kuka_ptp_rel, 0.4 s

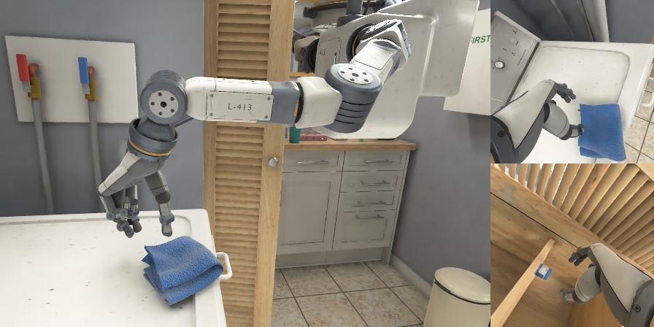R joints -19 121 -48 114 72 69 -74, 399 -345 1170, 99 -3 -12, 3 100 -1, 59, tips 15 10 124, 24 84 126, 6 83 125, -10 40 66, -22 39 59. L joints 56 45 -47 56 76 -72 -35, 532 323 1020, -19 11 -97, -79 57 22, 57, tips 15 -11 124, 24 -83 125, 7 -83 125, -10 -40 66, -21 -40 59. Torso joints 738. Camera 471 789 1256, -19 -95 -26, -98 19 4

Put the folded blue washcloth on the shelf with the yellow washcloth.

R: GRIP(59.3)
L: PTP_REL {A1 -1.53, A2 2.03, A3 -0.38, A4 4.88, A5 -6.15, A6 0.90, A7 20.22}
L: GRIP(57.3)
